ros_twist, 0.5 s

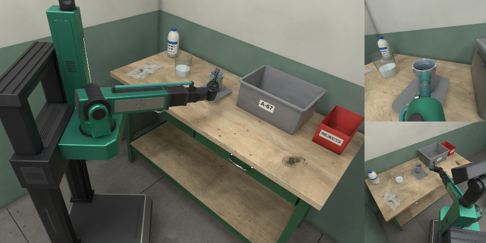R 643 428 1064, 28 96 -3, 95 -27 15, 40. Camera 356 -977 1848, 6 78 -62, 100 -3 6

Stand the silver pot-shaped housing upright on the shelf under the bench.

twist: {linear: {x: -0.023, y: -0.017, z: -0.119}, angular: {x: 0.12, y: 0.21, z: -0.11}}
gripper: {position: 0.040}
